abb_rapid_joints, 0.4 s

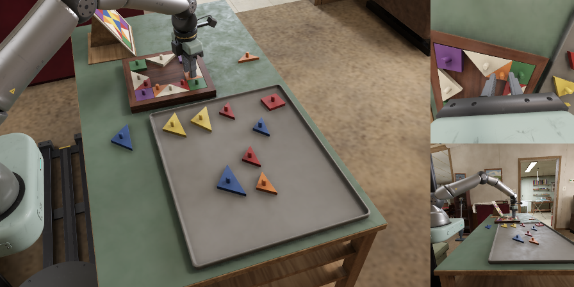R joints -30 58 6 63 -6 60 21, 601 367 52, 0 0 -100, 27 -96 0, 28. Torso joints 484. Base. Camera 395 -687 800, 18 68 -71, 95 -29 -5
MoveAbsJ [-30.3,57.7,5.7,63.0,-5.6,59.6,20.8], vmax, fine, tool0;
g_MoveTo 27.8;
Set_torso [483.8];
Set_base [0.0,0.0,0.0];

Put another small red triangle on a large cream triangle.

MoveAbsJ [-28.3,53.4,5.7,65.7,-5.2,61.0,19.5], vmax, fine, tool0;
